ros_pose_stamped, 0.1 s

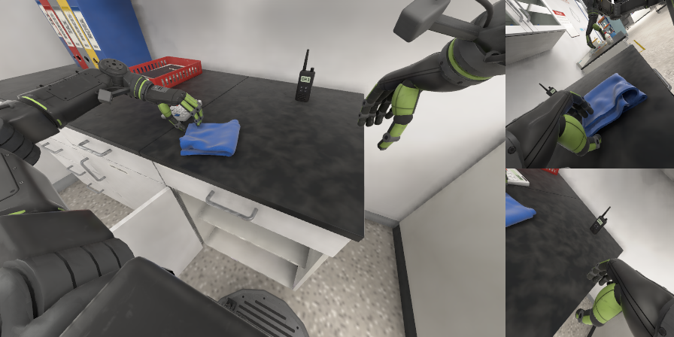R 450 -58 1015, 0 1 -100, 93 38 1, 62, tips 15 8 124, 21 85 126, 4 85 125, -13 86 122, -27 88 109. L 446 421 909, 15 -37 -91, -35 84 -40, 42, tips 15 -18 124, 21 -75 125, 4 -75 125, -13 -75 121, -27 -77 109. Camera 95 36 1194, 64 30 -71, 42 -91 0
right_pose: {position: {x: 0.4500, y: -0.0581, z: 1.0146}, orientation: {x: -0.559, y: -0.829, z: -0.004, w: 0.001}}
right_gripper: {position: 0.0621}
right_thumb: {thumb_x: 0.0146, thumb_y: 0.0080, thumb_z: 0.1241}
right_index: {index_x: 0.0210, index_y: 0.0850, index_z: 0.1256}
right_middle: {middle_x: 0.0038, middle_y: 0.0853, middle_z: 0.1253}
right_ring: {ring_x: -0.0128, ring_y: 0.0863, ring_z: 0.1220}
right_little: {little_x: -0.0274, little_y: 0.0884, little_z: 0.1095}
left_pose: {position: {x: 0.4464, y: 0.4215, z: 0.9087}, orientation: {x: -0.192, y: 0.959, z: -0.203, w: 0.037}}
left_gripper: {position: 0.0415}
left_thumb: {thumb_x: 0.0150, thumb_y: -0.0185, thumb_z: 0.1238}
left_index: {index_x: 0.0210, index_y: -0.0747, index_z: 0.1252}
left_middle: {middle_x: 0.0041, middle_y: -0.0753, middle_z: 0.1250}
left_ring: {ring_x: -0.0128, ring_y: -0.0755, ring_z: 0.1214}
left_little: {little_x: -0.0271, little_y: -0.0772, little_z: 0.1090}

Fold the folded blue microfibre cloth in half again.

right_pose: {position: {x: 0.4502, y: -0.0580, z: 1.0145}, orientation: {x: -0.559, y: -0.829, z: -0.004, w: 0.001}}
right_thumb: {thumb_x: 0.0146, thumb_y: 0.0081, thumb_z: 0.1242}
right_index: {index_x: 0.0210, index_y: 0.0852, index_z: 0.1256}
right_middle: {middle_x: 0.0039, middle_y: 0.0855, middle_z: 0.1253}
right_ring: {ring_x: -0.0127, ring_y: 0.0865, ring_z: 0.1220}
right_little: {little_x: -0.0273, little_y: 0.0885, little_z: 0.1097}
left_pose: {position: {x: 0.4502, y: 0.4123, z: 0.9074}, orientation: {x: -0.192, y: 0.960, z: -0.203, w: 0.038}}
left_gripper: {position: 0.0417}
left_thumb: {thumb_x: 0.0150, thumb_y: -0.0183, thumb_z: 0.1239}
left_index: {index_x: 0.0210, index_y: -0.0748, index_z: 0.1252}
left_middle: {middle_x: 0.0041, middle_y: -0.0753, middle_z: 0.1249}
left_ring: {ring_x: -0.0128, ring_y: -0.0756, ring_z: 0.1214}
left_little: {little_x: -0.0270, little_y: -0.0774, little_z: 0.1090}
